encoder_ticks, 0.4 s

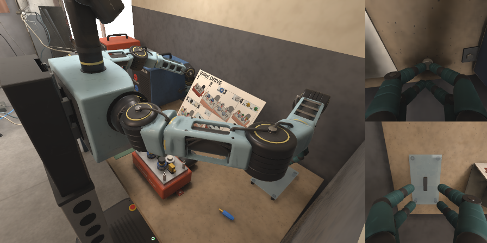R joints 102 65 -103 75 -85 90 100, 516 -453 977, 0 0 -100, 0 100 0, 40, tips 19 -28 131, 19 28 131, -19 28 131, -19 -28 131. L joints 89 15 -119 40 -70 55 100, 680 192 847, 26 -5 -97, 21 98 0, 4, tips 18 13 130, 19 -7 129, -19 -7 131, -19 4 130. Torso joints 685. Base. Camera -104 -562 1456, 55 59 -58, 76 -65 6
3211,2789,881,2901,1083,3070,3180,40,19,-28,131,19,28,131,-19,28,131,-19,-28,131,3055,2219,689,2499,1251,2676,3187,4,18,13,130,19,-7,129,-19,-7,131,-19,4,130,685,0,0,2048

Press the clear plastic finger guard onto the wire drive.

3212,2790,881,2902,1083,3070,3180,40,19,-28,131,19,29,131,-19,28,131,-19,-28,131,3074,2236,684,2537,1245,2676,3205,0,18,7,127,19,2,125,-19,6,125,-19,-9,123,686,0,0,2048
